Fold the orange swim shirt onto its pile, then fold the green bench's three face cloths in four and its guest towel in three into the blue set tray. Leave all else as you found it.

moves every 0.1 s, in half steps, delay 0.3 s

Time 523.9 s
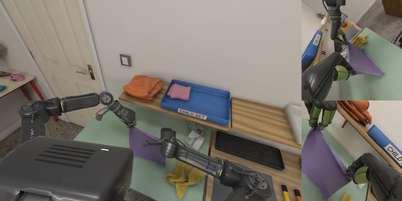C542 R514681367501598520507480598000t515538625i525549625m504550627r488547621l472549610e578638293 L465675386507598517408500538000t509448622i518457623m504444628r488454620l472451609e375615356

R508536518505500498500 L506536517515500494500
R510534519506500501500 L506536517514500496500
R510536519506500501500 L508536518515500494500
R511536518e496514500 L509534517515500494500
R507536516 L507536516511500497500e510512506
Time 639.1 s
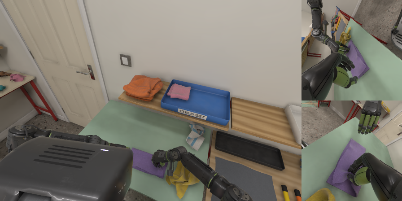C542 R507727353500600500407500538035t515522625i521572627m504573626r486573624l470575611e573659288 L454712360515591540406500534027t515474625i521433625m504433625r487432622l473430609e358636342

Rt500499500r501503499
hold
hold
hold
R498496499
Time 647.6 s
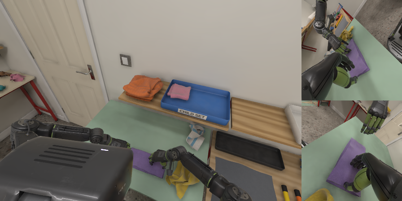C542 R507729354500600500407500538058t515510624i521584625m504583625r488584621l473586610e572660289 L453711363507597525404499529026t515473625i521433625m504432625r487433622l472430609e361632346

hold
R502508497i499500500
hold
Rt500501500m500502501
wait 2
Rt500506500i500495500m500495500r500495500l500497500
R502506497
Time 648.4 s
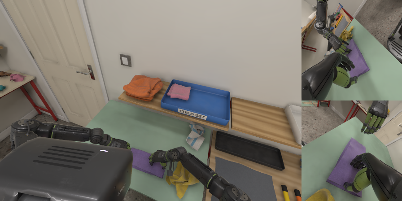C542 R507729354499600500407499538058t515510624i521583625m504583625r488584621l473586610e572660288 L453711363507597525404499529026t515473625i521433625m504432625r487433622l472430609e361632346

Ri500495500m500495500r500495500l500497500
Rt500505500i500495500m500495500r500495500l500497500
Rt500505500i500495500m500495500r500495500
Rt500500501i500495500m500495500r500495500l500497500
Ri500495500m500495500r500495500l500497500
R502504497t500499500i500495500m500495500r500495500
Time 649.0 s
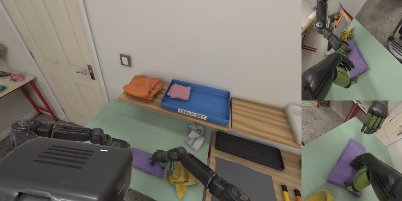C542 R507729354499600500407499538048t515513624i521577625m504576625r488575622l473580610e572660288 L453711363507597525404499529026t515473625i521433625m504432625r487433622l472430609e361632346

Ri500495500m500495500r500495500l500497500
R505506496i500495500m500495500r500495500
Ri500494500m500495500r500495500l500497500
Ri500494500m500495500r500495500l500497500
Ri500494500m500495500r500495500
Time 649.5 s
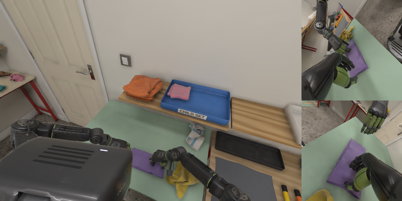C542 R507729354499600500407499538043t515512624i521571626m504570625r488567622l473576610e572660288 L453711363507597525404500529026t515473625i521433625m504432625r487433622l472430609e361632346

Ri500494500m500495500r500495500l500497500
Ri500493500m500495500r500495500l500497500
R503508495i500493499m500495500r500495500l500496500
Ri500493499m500495500r500495500l500495500
R505506496i500493499m500495500r500495500l500495500
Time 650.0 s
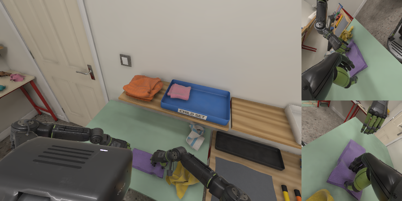C542 R507729354499600500407499538035t515512624i521563626m504562625r488560622l473571610e572660288 L453711363507597525404500529026t515473625i521433625m504432625r487433622l472430609e361632346

Ri500495500m500495500r500495500l500494500
Ri500495500m500496500r500495500l500494499
Ri500495500m500496500r500495500l500494499
Ri500494500m500496500r500494500l500494500
Ri500494499m500496500
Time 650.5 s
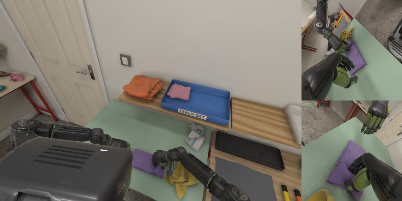C542 R507729354499600500407499538028t515512624i521556626m504556625r488553622l472563609e572660288 L453711363507597525404500529026t515473625i521433625m504432625r487433622l472430609e361632346

Ri500493498m500495500l500495500
Rm500495500l500494500
Rt500505500i500498499m500498500l500494500
Rt501515499i500498499l501494500
R503504495t501523497i499494498m501498499
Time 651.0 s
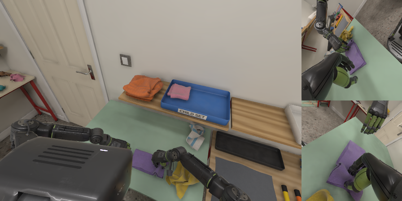C542 R507729354499600500407499538021t515512624i521548625m504549625r488547622l472554609e572660288 L453711363507597525404500529026t515473625i521433625m504432625r487433622l472430609e361632346

R502502497t502530494i499489495m501495497
R502502497t501525494i498488495m501494497
Rt501523494m500493498
R502502497500500500500m500492498
Rt502523494
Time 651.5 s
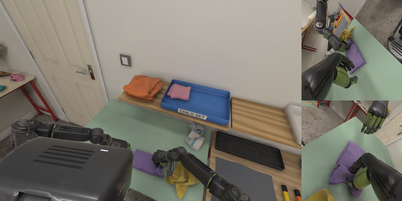C542 R507729354499600500407499538007t516525624i521547625m505548624r488547622l473549609e572660288 L454711363507597525404499529026t515473625i521433625m504432625r487433622l472430609e361632346

R503502499t503524493i502489495m501494497
hold
hold
Rt502524493
R502502497
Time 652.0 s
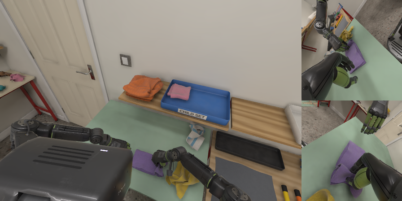C542 R507728354500600500407500538006t515526624i518547624m504547625r488547622l473549609e572660288 L453711363507597525404499529026t515473625i521433625m504432625r487433622l472430609e361632346

R501498498
R500492500
R498484499
R496468500
R493454501
R492444502500502500500
R494438503502504501500
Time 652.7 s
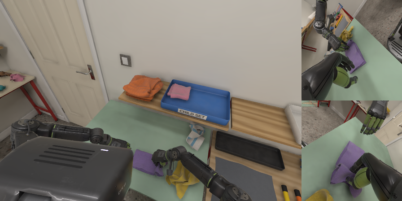C542 R507726354500600500407500538006t515527624i518548625m504547626r488547622l473549609e573659289 L454711363507597525404499529026t515473625i521433625m504432625r487433622l472430609e361632346

R494436503501506503500
R494436503501508503500
R494436503503508504500
R494436503502508505500e511470504
R496434503502510505500
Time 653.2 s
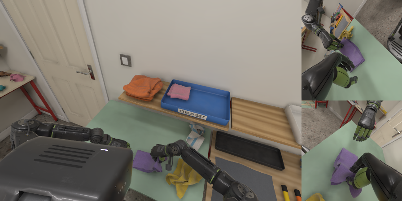C542 R504709355498600501409498542006t515527624i518548625m504548626r488547622l473549609e576652290 L453711363507597525404500529026t515473625i521433625m504432625r487433622l472430609e361632346

R503436502504512505500
R510436499505516507500
R514436499505518507500
R514438499505518507500
R514438499505518507500
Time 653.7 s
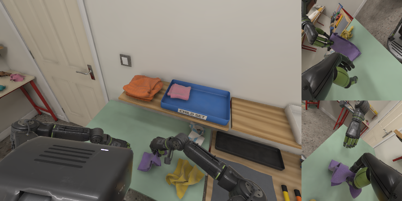C542 R504692357494600505414492551006t514527624i518548625m504548626r488547622l473549609e580645288 L453711363507597525404500529026t515473625i521433625m504432625r487433622l472430609e361632346

R514436499505520507500
R514438499505520507500
R514442499504518505500
R513446498504516505500
R510456499504512505500
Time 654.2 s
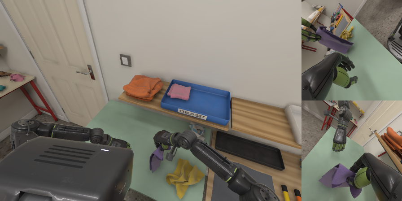C542 R508675357488599511426484565006t513527624i518548625m504549626r488547622l473549609e584640283 L453711363507597525404499529026t515473625i521433625m504432625r487433622l472430609e361632346

R508468498503508504500e506486494
R505482498501506503500e505488496
hold
hold
hold
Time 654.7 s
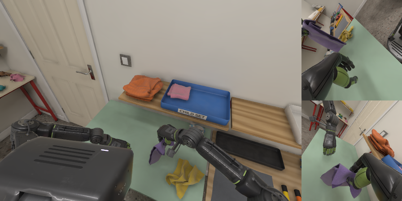C542 R510666357486598515433480572006t512527624i518548625m504549627r488547622l473549609e586636281 L454711363507597525404499529026t515473625i521433625m504432625r487433622l472430609e361632346

hold
hold
R499498497
hold
hold
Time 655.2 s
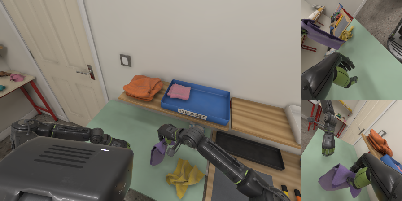C542 R510666357486598515434480572006t512527624i518548625m504549627r488547622l473549609e587635281 L454711363507597525404499529026t515473625i521433625m504432625r487433622l472430609e361632346

hold
hold
hold
hold
hold
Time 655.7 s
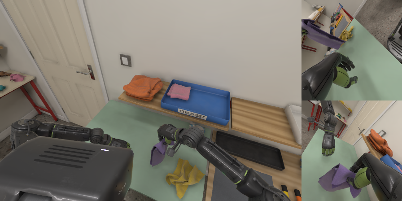C542 R510666357486598515434480572006t512527624i518548625m504549627r488547622l473549609e586635281 L454711363507597525404499529026t515473625i521433625m504432625r487433622l472430609e361632346

hold
hold
R506486497502504501500 L501484498498498499500
R515474494503510502500 L503470499495496497500
R521460491503516502500 L506452501493492496500
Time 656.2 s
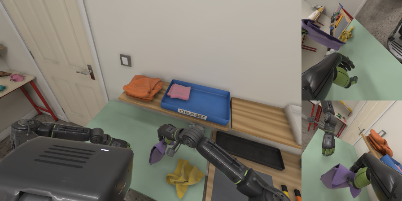C542 R510666357486598515434480572006t512527624i518548625m504549627r488547622l473549609e586635281 L454711363507597525404499529026t515473625i521433625m504432625r487433622l472430609e361632346

R526450490503520502500 L508438502491490495500
R532438488505524503500 L508428502488488493500
R536434488505526503500 L508422502486486492500
R535432490507528504500 L508418502488486493500
R535434490508528502500 L508418502487486495500
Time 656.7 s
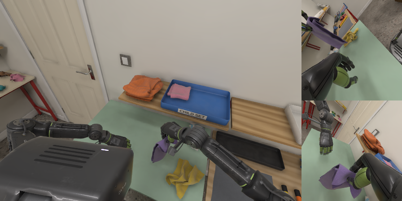C542 R516655356487597520446476581006t511528624i518548625m504549627r488547622l473549609e589631276 L455698363509598518402505521026t515473625i521433625m504432625r487433622l472430609e358628344

R536434488506526501500 L507420504485486494500
R536432488505526503500 L509420505486486492500
R535432490505528503500e504486493 L509420505486486492500e497476496
R535434490505528503500e503466486 L510420503488486493500e500480500
R536440493505526503500 L515422506491486495500e506480506
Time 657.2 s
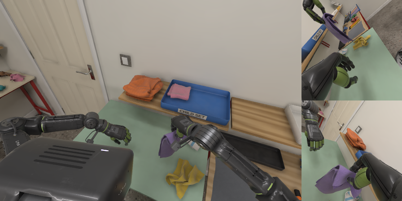C542 R526637354491595529468469590005t510528624i518547624m504549627r487547622l473549609e592624270 L457676364514599507401513507026t515473625i521433625m504432625r487433622l472430609e356623342

R539444496506524501500 L523426508493486496500e515480515
R541450500507522499500 L533428514497486498500e528470525
R544458504505522498500 L539432517498486499500e530472528
R544460504504522500500 L540432515500486500500e535472528
R542454503507520499500 L540430515500486500500e537466528
